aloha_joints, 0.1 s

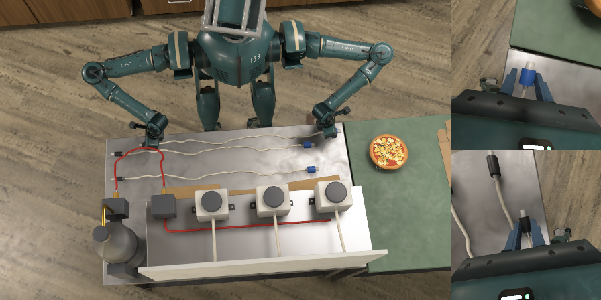R joints 83 86 -103 137 -118 95 -35, 282 -397 16, 0 -37 -93, -100 3 -1, 20. L joints 98 78 -118 134 65 -93 147, 307 375 15, 1 37 -93, 100 -3 0, 36. Torso joints 315. Base. Camera 1005 -98 1804, -35 1 -94, 10 100 -2
[1.715, 1.362, -2.064, 2.335, 1.129, -1.618, 2.567, 0.33, 1.446, 1.506, -1.790, 2.383, -2.060, 1.651, -0.613, 0.18, 0.315, 0.000, 0.000, 0.000]

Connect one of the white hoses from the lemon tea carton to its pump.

[1.716, 1.359, -2.062, 2.331, 1.132, -1.618, 2.566, 0.00, 1.447, 1.505, -1.789, 2.379, -2.054, 1.652, -0.619, 0.00, 0.315, 0.000, 0.000, 0.000]
